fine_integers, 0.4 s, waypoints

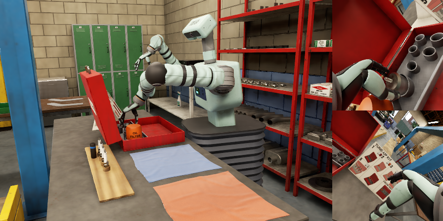R 348 -440 336, 0 0 -100, 100 0 0, 81, tips 13 -10 103, 18 89 104, 3 90 105. L 478 7 90, -1 2 -100, -100 6 1, 54, tips 12 -9 105, 17 -77 107, 3 -74 106. Base. Camera 518 1314 448, -17 -96 -22, -98 18 -3
34811,-43974,33556,-22177,-22195,-23,8060,1262,-1026,10333,1783,8898,10428,339,8953,10527,47774,711,8981,-21489,22781,369,5443,1239,-870,10497,1712,-7711,10742,346,-7435,10624,0,0,0

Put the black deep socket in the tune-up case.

34822,-43969,33555,-22177,-22195,-22,8060,1259,-1023,10333,1785,8896,10429,338,8951,10528,47792,666,13576,-21490,22788,391,7480,1241,356,10474,1792,-8718,10525,349,-8181,10511,1,1,1
